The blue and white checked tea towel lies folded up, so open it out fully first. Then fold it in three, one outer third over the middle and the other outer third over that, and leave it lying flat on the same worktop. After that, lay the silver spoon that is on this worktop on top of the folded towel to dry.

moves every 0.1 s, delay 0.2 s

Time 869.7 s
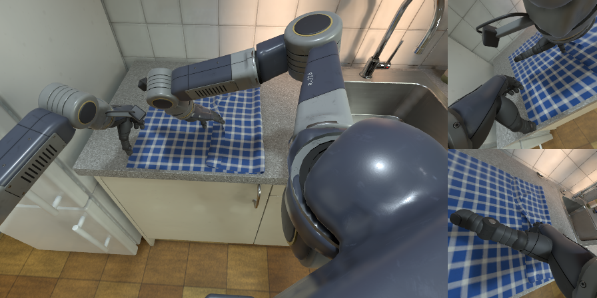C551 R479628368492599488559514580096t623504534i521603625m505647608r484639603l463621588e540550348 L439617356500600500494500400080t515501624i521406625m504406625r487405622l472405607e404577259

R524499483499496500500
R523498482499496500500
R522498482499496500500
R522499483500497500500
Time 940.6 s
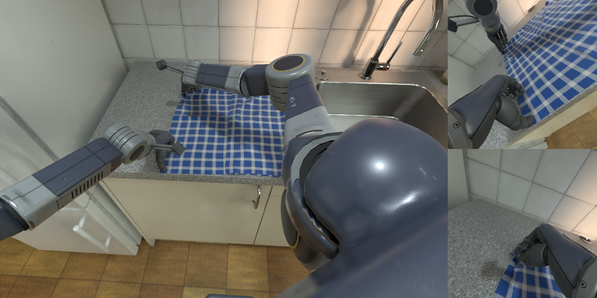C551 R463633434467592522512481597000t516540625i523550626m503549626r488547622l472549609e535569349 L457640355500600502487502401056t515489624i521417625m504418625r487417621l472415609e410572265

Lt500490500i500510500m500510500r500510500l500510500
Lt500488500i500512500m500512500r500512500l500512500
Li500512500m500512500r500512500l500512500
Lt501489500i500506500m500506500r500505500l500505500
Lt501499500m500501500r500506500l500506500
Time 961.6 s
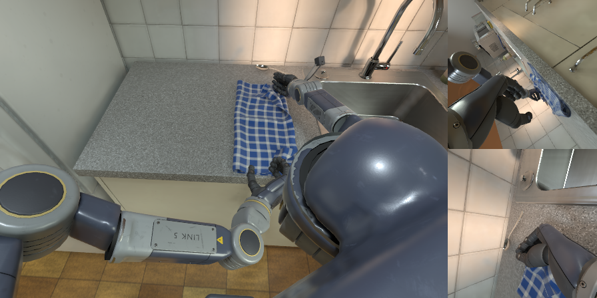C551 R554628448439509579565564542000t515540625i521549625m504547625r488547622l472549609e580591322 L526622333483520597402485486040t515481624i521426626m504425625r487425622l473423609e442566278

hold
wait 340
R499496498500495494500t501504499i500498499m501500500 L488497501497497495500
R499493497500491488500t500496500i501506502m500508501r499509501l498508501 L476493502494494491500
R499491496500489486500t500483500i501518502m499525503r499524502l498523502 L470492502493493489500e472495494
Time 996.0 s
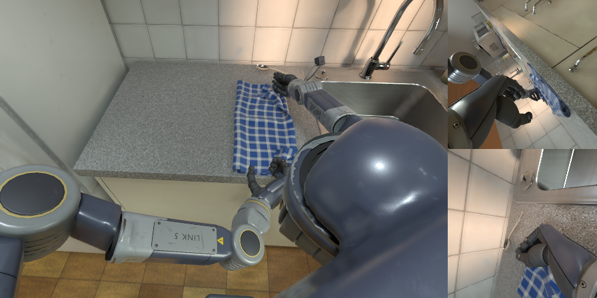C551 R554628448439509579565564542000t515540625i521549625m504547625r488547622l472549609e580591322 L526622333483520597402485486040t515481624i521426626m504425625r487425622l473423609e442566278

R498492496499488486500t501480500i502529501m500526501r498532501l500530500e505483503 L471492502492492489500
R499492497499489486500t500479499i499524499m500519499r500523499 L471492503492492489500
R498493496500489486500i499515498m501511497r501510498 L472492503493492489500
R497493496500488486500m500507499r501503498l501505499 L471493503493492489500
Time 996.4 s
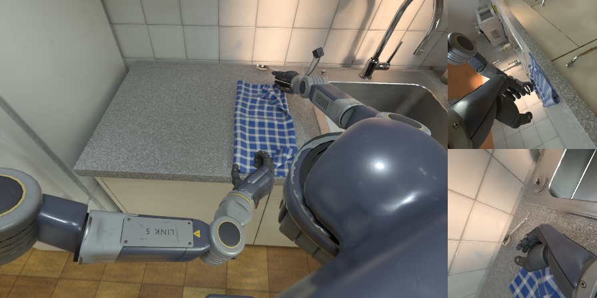C551 R553626447431522569568551552023t515527625i522564627m503567628r486568624l470569611e583583324 L514620334477533592403498476040t515481624i521426626m504425625r487425622l473423609e431565276

R497494496500488486500 L472493503493493489500
R496495496500488486500i500501500 L477495502494494491500
R496495496500489485500m500501500 L483497502495495494500
R496496496500489486500 L487498501496496495500e491495495
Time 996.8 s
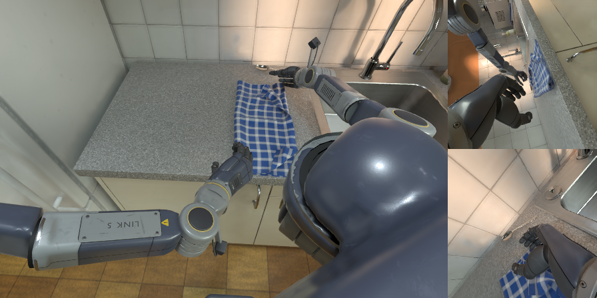C551 R552623446426538556568537564049t515515624i521579625m504578626r487579621l472582609e583582324 L501617335474547584407511465040t515481624i521426626m504425625r487425622l473423609e419565271

R496497496500489486500 L489498500497497496500
R496498496500489486500 L490499500498497496500
R496498495500488486500 L490498501498497496500
R495498495500488486500 L490499501497497496500
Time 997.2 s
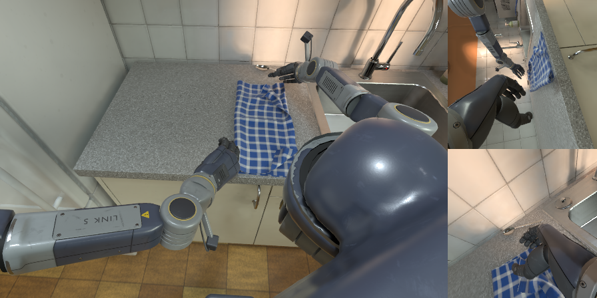C551 R550623444428554543562523575050t515514624i521579625m504579626r487579621l472582609e583580325 L495616336473555579411516458040t515481624i521426626m504425625r487425622l473423609e413563268

R494499495500489486500 L490498501497497496500
R494499495499489486500e498488506 L490498501497497496500
R495498496500489486500 L490499501498497496500
R495499495500489486500 L490499501498497496500
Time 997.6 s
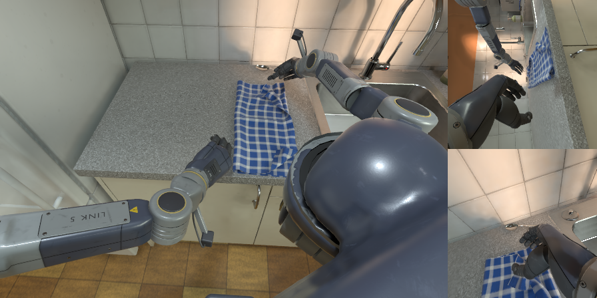C551 R548623442435569531552511585050t515514624i521579625m504579626r487579621l472582609e582577326 L490615337473560575414520453040t515481624i521426626m504425625r487425622l473423609e410563266

R494499495500489486500 L490499501497497496500
R494499495500489486500 L490499501497497496500
R494499495500489486500 L490499501497497496500
R494499495499489486500 L490499501497497496500e493495495
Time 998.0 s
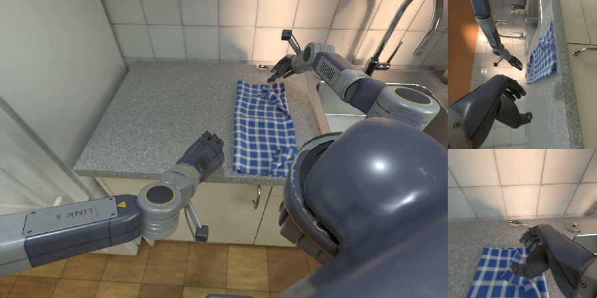C551 R547623440447582520538502593050t515514624i521579625m504579626r487579621l472582609e581573329 L486615338474565572417523449040t515481624i521426626m504425625r487425622l473423609e407563264

R494499495499489486500 L490498501498497496500e493494495
R494500495500488486500 L489499501498497496500
R494500495500488486500 L490499501497498496500
R493500494500489486500 L490499501497497496500
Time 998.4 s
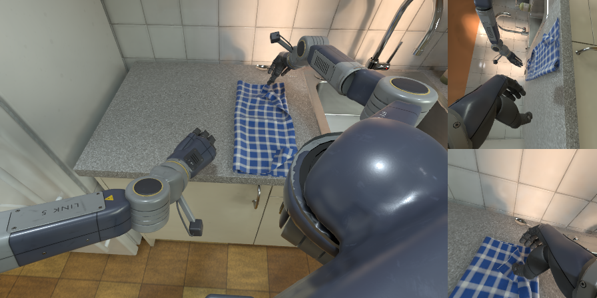C551 R545623438463592512521496598050t515514624i521579625m504579626r487579621l472582609e580569331 L482614339475569568421526444040t515481624i521426626m504425625r487425622l473423609e404561261

R494500495500489486500e495488505 L490499501497497496500
R495501495500489486500 L490499500497497496500
R494502495500489487500 L490499501498497496500
R492505494499489487500 L492499501498498497500
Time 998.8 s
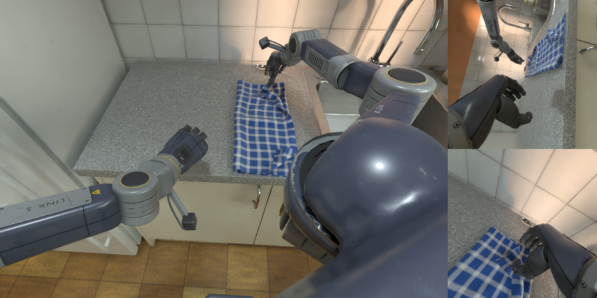C551 R543623436482598507502494600050t515514624i521579625m504579626r487579621l472582609e578565333 L477614340476574563425528440040t515481624i521426626m504425625r487425622l473423609e402560259

R492509493499489486500 L494499500498499497500
R491515493500489486500
R492520493500490488500
R495514495500494493500
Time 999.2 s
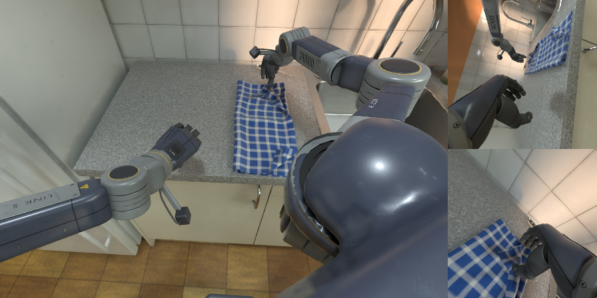C551 R541625435499600504487496599050t515514624i521579625m504579626r487579621l472582609e575563335 L474613341478577560428529437040t515481624i521426626m504425625r487425622l473423609e400559257

hold
hold
hold
R500505499
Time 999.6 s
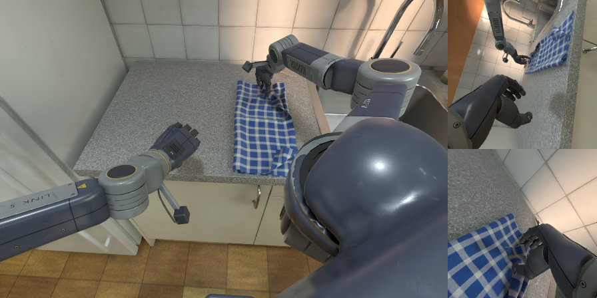C551 R539631433513599505475499597050t515514624i521579625m504579626r487579621l472582609e573564336 L474613341479577560429530436040t515481624i521426626m504425625r487425622l473423609e400559257

R500510499
R500512499e497503502
R500512499
R500511498
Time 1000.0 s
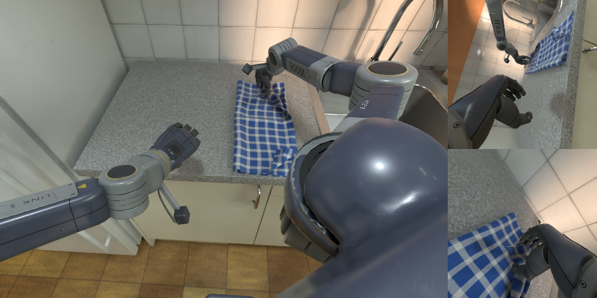C551 R539634433513599505475499597050t515514624i521579625m504579626r487579621l472582609e573565337 L474613341479577560429530436040t515481624i521426626m504425625r487425622l473423609e400559257

R500511498
R500507499
hold
hold
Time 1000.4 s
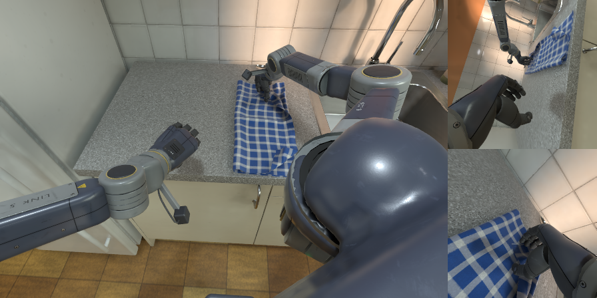C551 R539639433513599505475499597050t515514624i521579625m504579626r487579621l472582609e572567337 L474613341479577560429530436040t515481624i521426626m504425625r487425622l473423609e400559257

hold
Rt500505500i500495500m500495500r500495500l500495500
hold
Rt500505500i500495500m500494500l500495500
Rt500504500i500495500m500494500r500495500l500495500
Rt500504500i500495500m500494500l500495500
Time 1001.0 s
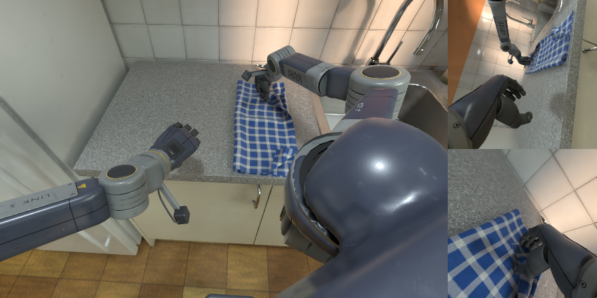C551 R539639433513599505475499597043t515517624i521576625m504576626r487576621l472578609e572567337 L474613341479577560429530436040t515481624i521426626m504425625r487425622l473423609e400559257

Ri500495500m500494500r500495500l500495500
Rt500504500i500495500m500494500r500496500l500495500
Rt500504500i500495500m500494500r500496500l500495500
Rt500504500i500494500m500494500r500496500l500495500
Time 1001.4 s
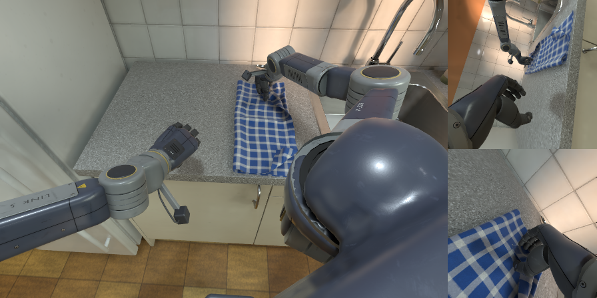C551 R539639433513599505475499597032t515522624i521570625m504569626r487571621l472572609e572567337 L474613341479577560429530436040t515481624i521426626m504425625r487425622l473423609e400559257

Rt500504500i500494500m500494500r500496500l500495500
Rt500504500i500494500m500494500r500496500l500495500
Rt500504500i500494500m500494500r500496500l500494500
Rt500504500i500494500m500494500r500496500l500494500
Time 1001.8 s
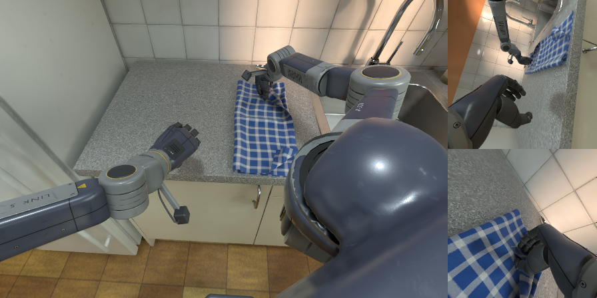C551 R539639433513599505475499597021t515526624i521563626m504561626r487566621l472566609e572567337 L474613341479577560429530436040t515481624i521426626m504425625r487425622l473423609e400559257

Rt500504500i500494499m500494499r500496500l501494500
Rt500505500i500493499m500494499r500495500l501494500
Rt500505500i500494500m500494500r500495500l500494500
Rt500505500m500495500r500495500l500495500
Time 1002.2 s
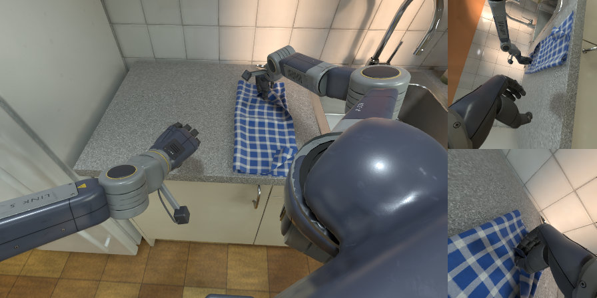C551 R539639433513599505475499597009t515530624i521556626m504554626r487561621l472559609e572567337 L474613341479577560429530436040t515481624i521426626m504425625r487425622l473423609e400559257

Rt500505500i500495499m500496500r500495500l500494500
Rt500505500i500495499r500495500l500495500
Rt500506500r500495500
Rt500507499r501495500
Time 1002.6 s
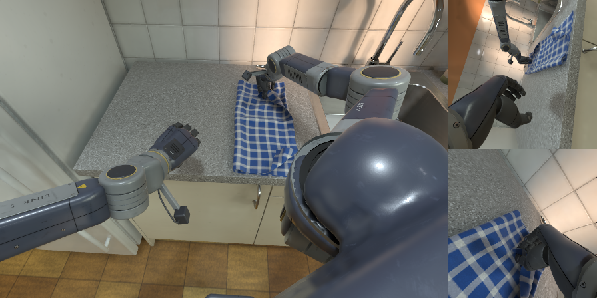C551 R539639433513599505475499597000t515535625i521551626m504548626r487555621l472552610e572567337 L474613341479577560429530436040t515481624i521426626m504425625r487425622l473423609e400559257

Rt501511497i499494498m501496498r501495500
Rt502525490i498487494m501492496
Rt504536483i497481491m501489494r500498500
Rt505538480i497479489m501488493
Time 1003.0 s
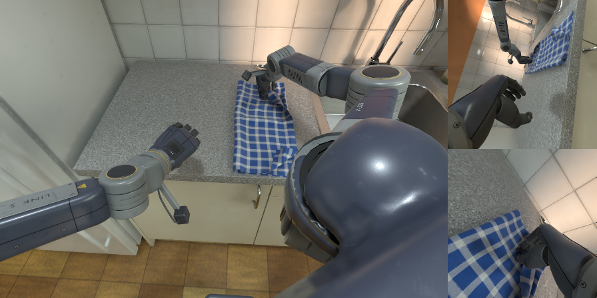C551 R539639433513599505475499597000t515535626i522550625m504549626r487550622l472549609e572567337 L474613341479577560429530436040t515481624i521426626m504425625r487425622l473423609e400559257

Rt506536481i497479490
hold
hold
hold
hold
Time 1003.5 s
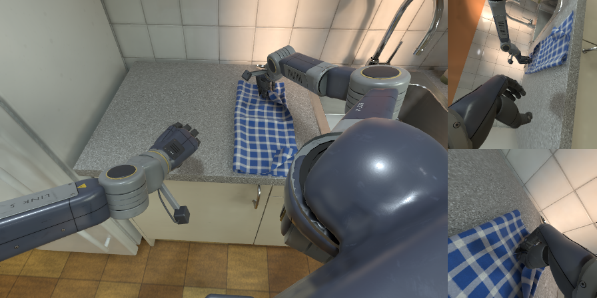C551 R539639433513599505475499597000t514539624i521548625m506549627r488547622l472549609e572567337 L474613341479577560429530436040t515481624i521426626m504425625r487425622l473423609e400559257

R499501498
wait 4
R503493500500504504500
R505485502500508508500
R507481502501510509500
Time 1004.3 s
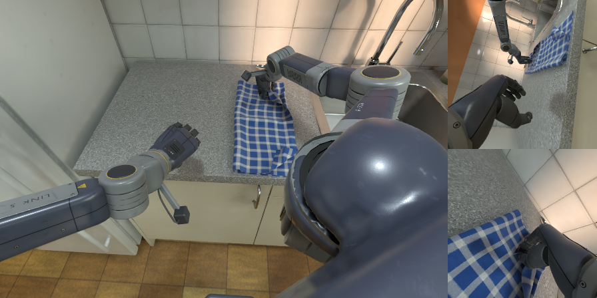C551 R538639433513599505475499597000t514539624i521548625m506549627r488547622l472549609e572567337 L474613341479577560429530436040t515481624i521426626m504425625r487425622l473423609e400559257

R507482501501509508500
R504489501500506505500t506535482
R501497500
R499500499
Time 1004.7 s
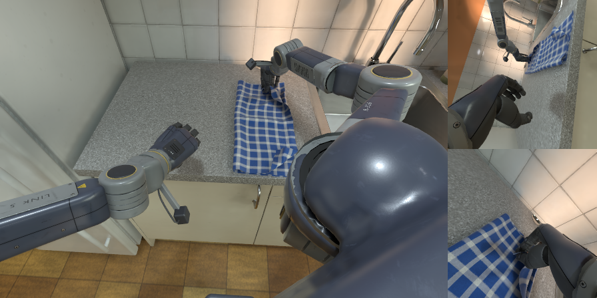C551 R540632434501600505488496599000t514539624i521548625m506549627r488547622l472549609e575566335 L474613341479577560429530436040t515481624i521426626m504425625r487425622l473423609e400559257

hold
R501499498500501501500
R504497500501505506500
R506496501501510510500e505500496
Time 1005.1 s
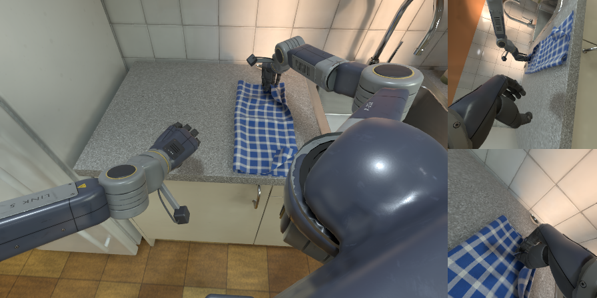C551 R541631434500600504490496599000t513539624i521548625m506549627r488547622l472549609e575565335 L474613341479577560429530436040t515481624i521426626m504425625r487425622l473423609e400559257

R507496501500513512500e505499496
R507495501500514513500
R508495501500514513500
R508495501501513513500
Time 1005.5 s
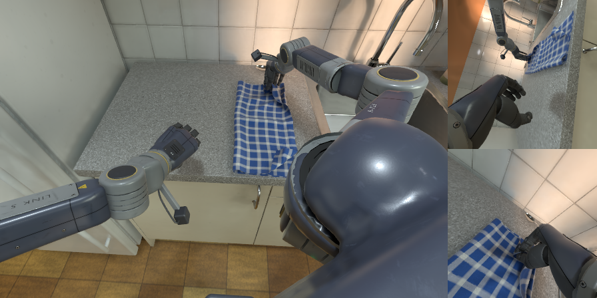C551 R542630435488599505504495600000t513540624i521548625m506549627r488547622l472549609e576566334 L474613341479577560429530436040t515481624i521426626m504425625r487425622l473423609e400559257

R508495501501513512500
R507495501501513512500
R506496501500513513500
R507497500500514513500
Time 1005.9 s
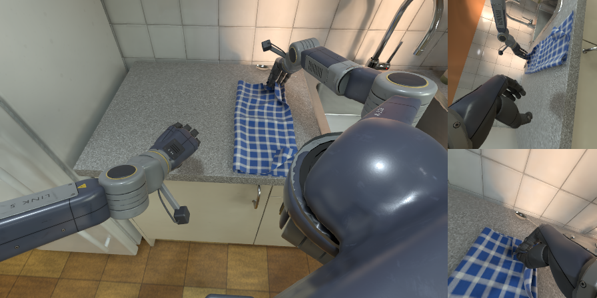C551 R545627436470595510525497597000t513540624i521548625m506549627r488547622l472549609e579567332 L474613341479577560429530436040t515481624i521426626m504425625r487425622l473423609e400559257

R508498500500514512500e505501495
R508499501501513512500e504501497
R508499501501513513500e504503497
R508500501500513513500
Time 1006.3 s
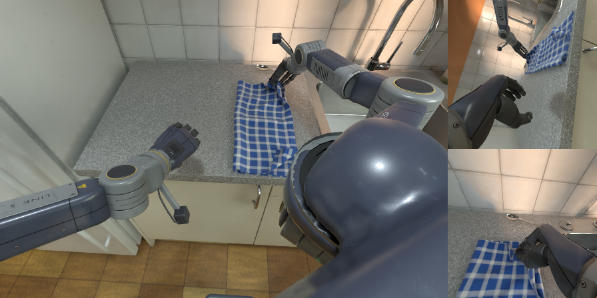C551 R548626437455588518544504590000t514540624i521548625m506549627r488547622l472549609e582569329 L474613341479577560429530436040t515481624i521426626m504425625r487425622l473423609e400559257

R508500501500513512500
R508501501501514512500
R508502500501514513500
R508503500500513513500
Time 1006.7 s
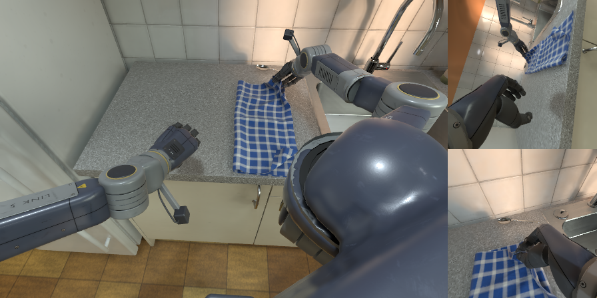C551 R551625439444578529559514579000t514541624i521548625m506549627r488547622l472549609e583570328 L474613341479577560429530436040t515481624i521426626m504425625r487425622l473423609e400559257

R507502501500513513500
R507503501501514512500
R507503501501514512500e502501497
R507504501500513513500
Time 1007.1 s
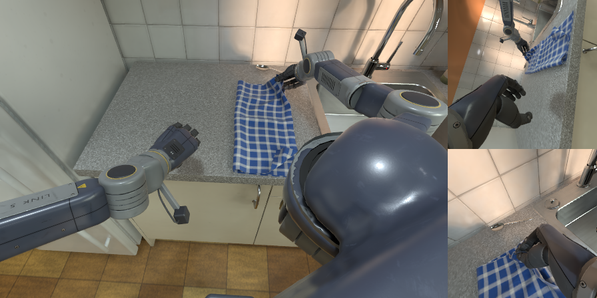C551 R554626441437566541571526566000t514541624i521548625m506549627r488547622l472549609e584573326 L474613341479577560429530436040t515481624i521426626m504425625r487425622l473423609e400559257

R508505501500513513500
R508507501501513512500
R507508501501513512500
R506507500500513512500
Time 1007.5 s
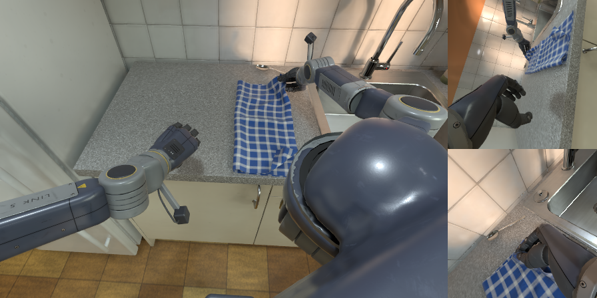C551 R556627442435555553576538553000t513541624i521548625m506549627r488547622l472549609e585575325 L474613341479577560429530436040t515481624i521426626m504425625r487425622l473423609e400559257

R504505500500508507500
hold
hold
R499499498500500500500
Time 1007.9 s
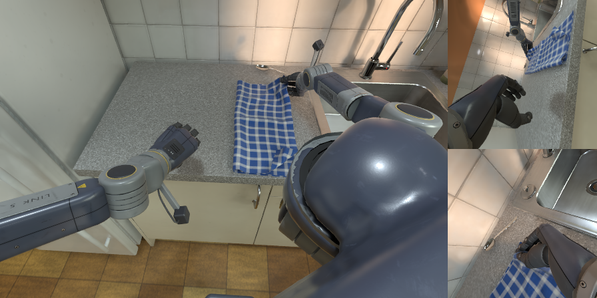C551 R560630443438543566577552538000t513541624i521548625m506549627r488547622l472549609e584579324 L474613341479577560429530436040t515481624i521426626m504425625r487425622l473423609e400559257

hold
hold
hold
R502502500500502503500
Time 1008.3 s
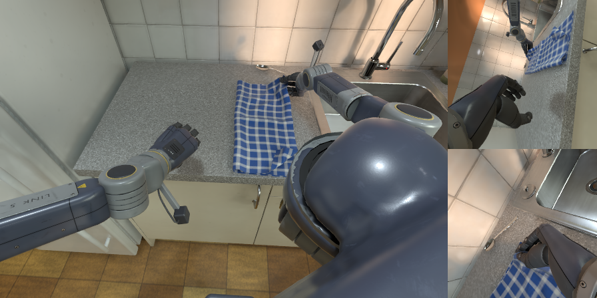C551 R560630443438543566577552538000t513541624i521548625m506549627r488547622l472549609e584579324 L474613341479577560429530436040t515481624i521426626m504425625r487425622l473423609e400559257

R504505501499503505500
R505507501499504506500
R505506501499504505500
R503503500
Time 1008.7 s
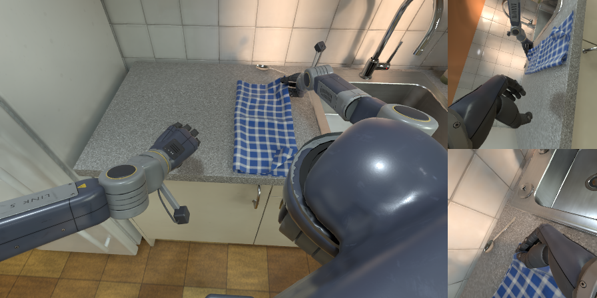C551 R560631444438541567576555536000t514541624i521548625m506549627r488547622l472549609e584580324 L474613341479577560429530436040t515481624i521426626m504425625r487425622l473423609e400559257

R501501499500501501500
hold
hold
hold
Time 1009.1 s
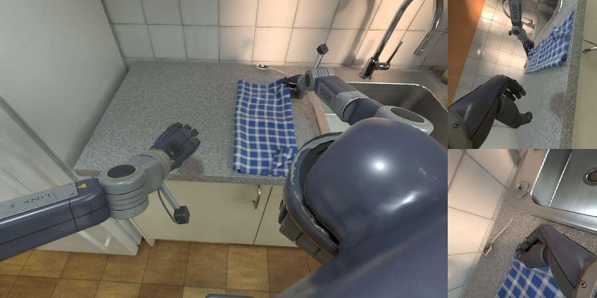C551 R562632445439539569574559532000t514541624i521548625m506549627r488547622l472549609e583581325 L474613341479577560429530436040t515481624i521426626m504425625r487425622l473423609e400559257

Rt505529485i498485493m499491494r499503501l499503501
R501499499t503508496i500503500m498507499r499511501l497512502
Rt502483500i501525502m498522499r498527501l498525501
R502500500t502473501i500532501m500527499r499529500l500526500
R503500500t502468501i499526499m500522499r501521499l502520499
R504502499t500483500m500512499l501515499
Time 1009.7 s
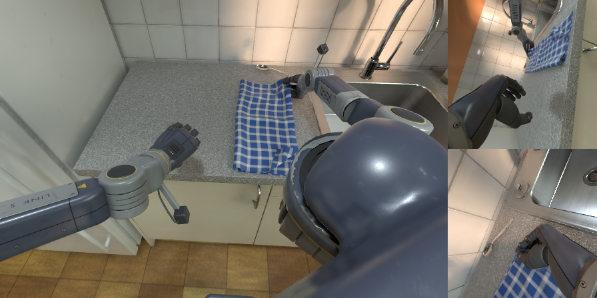C551 R562632445439539569574559532000t513542623i521550625m504553626r487553622l471555611e583581325 L474613341479577560429530436040t515481624i521426626m504425625r487425622l473423609e400559257

R507504500t500495500r501507499l501515497
R511505501r501506499l499516496
R516504502500499499500t500502500l498515497e498502501
R522504501500499498500i500499500r500504500l495513498e499501501
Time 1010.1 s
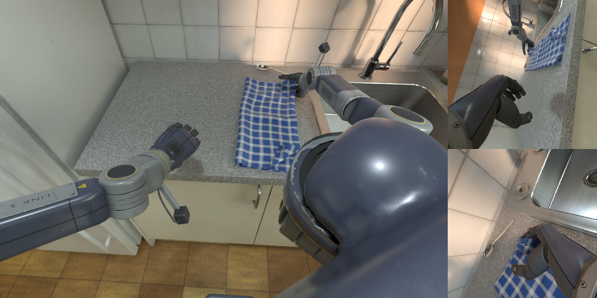C551 R564631446439539569574559532052t515513624i521580625m504579625r488578622l476576610e583581325 L474613341479577560429530436040t515481624i521426626m504425625r487425622l473423609e400559257

R527501500501499495500r499502500l494511498
R529498499501498492500r499500500l495509498
R525494497501496489500r499498500l493507499
R519490495501494488500r500497500l495504500
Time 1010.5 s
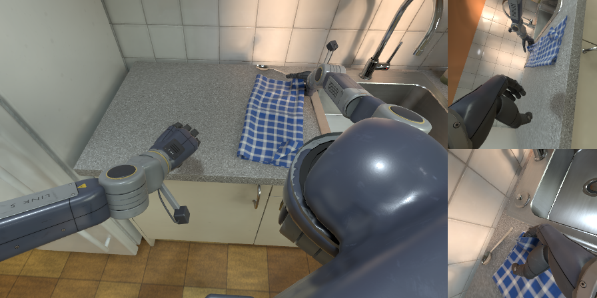C551 R572630447440541569576556534050t515514624i521579625m504580625r488583621l477585608e582581326 L474613341479577560429530436040t515481624i521426626m504425625r487425622l473423609e400559257

R513485493501492487500l495502500
R508483493500491486500l500494502
R505483493500491485500l502491502
R503484493500492486500l503492502
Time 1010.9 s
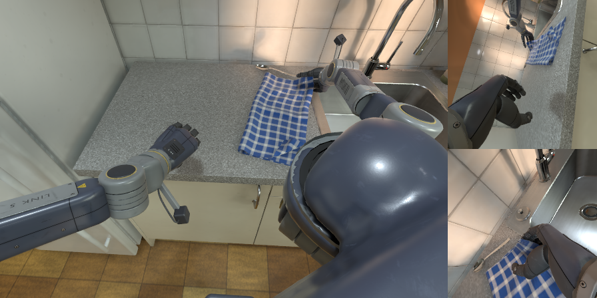C551 R580627445442551564581541541049t515515624i521579625m504580625r488581621l470592607e585578323 L474613341479577560429530436040t515481624i521426626m504425625r487425622l473423609e400559257

R501490495500495491500
hold
R500500498
hold
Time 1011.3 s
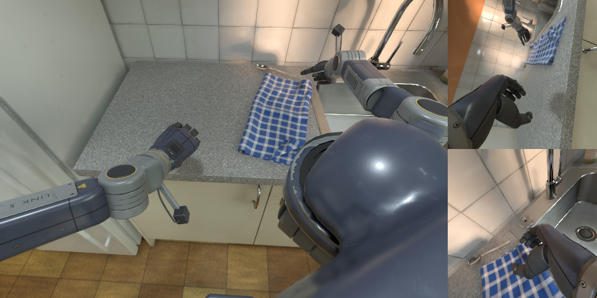C551 R582621443446562557583526550050t515515624i521579625m504580625r488581621l472583609e588574322 L474613341479577560429530436040t515481624i521426626m504425625r487425622l473423609e399559257

hold
hold
hold
hold
R493499498498495495500t500492500i500508500m500508500r500507501l500507500e499494502 L510503505499498497500
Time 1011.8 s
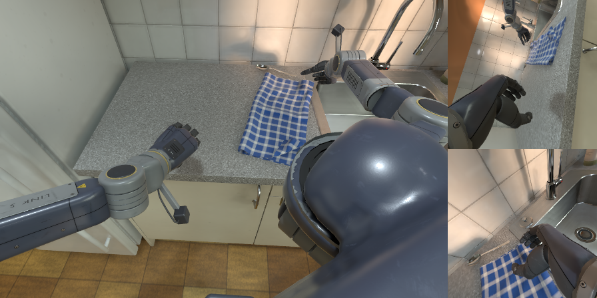C551 R582621442446562557583525550050t515515624i521579625m504580625r488581621l472582609e588574321 L474613341479577560429530436040t515481624i521426626m504425625r487425622l473423609e399559257

R487498496497490490500t500483500i500517500m500516500r500515500l500511498e500490503 L521505513497497494500
R485498496496488488500t500483500m500516500r500515500l501511497 L526505516496498493500
R485499496496488488500i500510500r500510500l500508497 L526504515496498493500
R484498495496488488500t500496500 L526504515497498493500e522506516
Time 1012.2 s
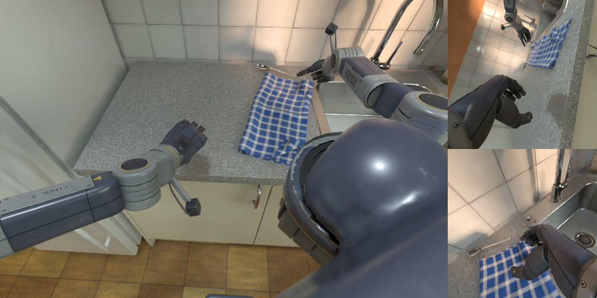C551 R579621441448569550580519557071t515504624i521591625m504590625r488591622l472591609e588571322 L480614345482580557432531433040t515481624i521426626m504425625r487425622l473423609e403560261

R483498495496488488500 L526505515497498493500e524505516
R483498495496488488500 L526505515496498493500e523505514
R484499495496488488500 L525505515496498493500e524508513
R484498496496488488500 L525504515497497492500e524506512
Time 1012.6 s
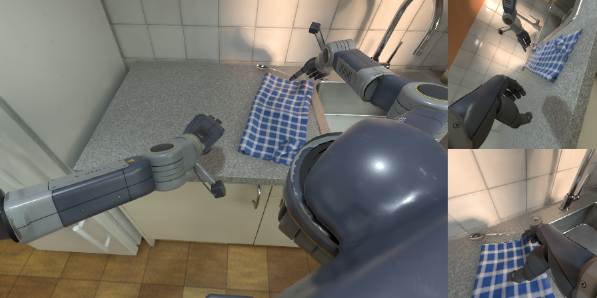C551 R572621440453581536571509570085t515497624i521597625m504597625r488597622l472597606e587568324 L491617352489585551438534429040t515481624i521426626m504425625r487425622l473423609e413563268

R483499496496488488500 L525505515497497492500e525506511
R483500495496488488500 L525505515497498493500
R484501495496488487500 L525505515497498493500
R484504495496488487500 L526507514496498493500
